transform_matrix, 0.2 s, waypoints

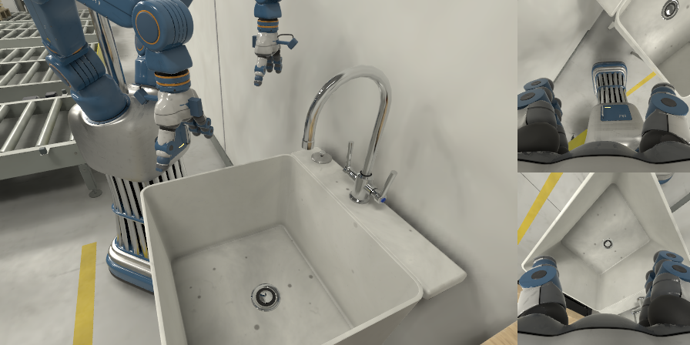R 516 -364 1072, 0 0 -100, 0 100 0, 115, tips 0 -72 116, 15 70 117, -15 70 117. L 543 53 1106, 0 0 -100, 0 -100 0, 115, tips 0 72 116, 15 -71 117, -15 -71 117. Camera 838 -772 1361, -29 76 -59, 93 37 1
right matrix: -1.000 0.001 -0.001 0.516 0.001 1.000 0.000 -0.364 0.001 0.000 -1.000 1.072; gripper: 0.115; thumb: 0.000 -0.072 0.116; index: 0.015 0.070 0.117; middle: -0.015 0.070 0.117
left matrix: 1.000 0.000 -0.001 0.543 0.000 -1.000 0.000 0.053 -0.001 0.000 -1.000 1.106; gripper: 0.115; thumb: 0.000 0.072 0.116; index: 0.015 -0.071 0.117; middle: -0.015 -0.071 0.117

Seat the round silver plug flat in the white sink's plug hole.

right matrix: -1.000 0.001 0.000 0.516 0.001 1.000 0.000 -0.364 0.000 0.000 -1.000 1.053
left matrix: 1.000 0.000 0.000 0.542 0.000 -1.000 0.000 0.053 0.000 0.000 -1.000 1.087
